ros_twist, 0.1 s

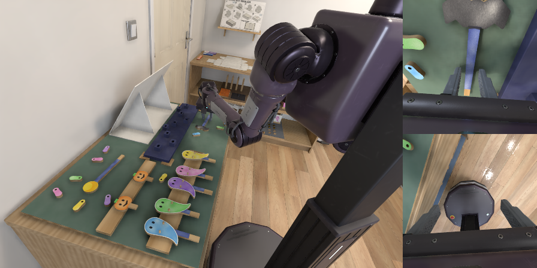R 374 -37 914, 0 0 -100, 0 -100 0, 110. L 592 145 821, 27 -20 -94, 60 80 0, 30. Base. Camera -296 553 1383, 75 -33 -57, -33 -94 11

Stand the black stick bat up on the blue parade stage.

right_twist: {linear: {x: 0.000, y: 0.000, z: 0.000}, angular: {x: 0.00, y: 0.00, z: 0.00}}
right_gripper: {position: 0.110}
left_twist: {linear: {x: 0.000, y: -0.001, z: -0.008}, angular: {x: 0.00, y: 0.00, z: 0.00}}
left_gripper: {position: 0.030}
cmd_vel: {linear: {x: 0.000, y: 0.000}, angular: {z: 0.00}}
